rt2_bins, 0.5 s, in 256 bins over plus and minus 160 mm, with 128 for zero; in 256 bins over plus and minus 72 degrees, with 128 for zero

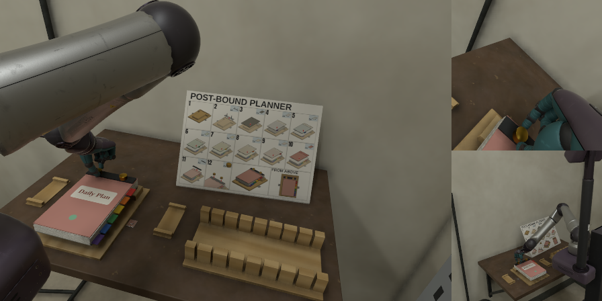R 552 101 79, 7 1 -100, 99 8 7, 10, tips 11 30 123, 15 64 125, 7 45 62, -10 43 56, -22 42 51. Base. Camera -60 -326 592, 84 9 -53, 15 -99 7

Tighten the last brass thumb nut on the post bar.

0 128 128 128 128 128 128 196 130 122 129 128 134 128 127 126 136 128 126 134 128 127 133 128 128 128
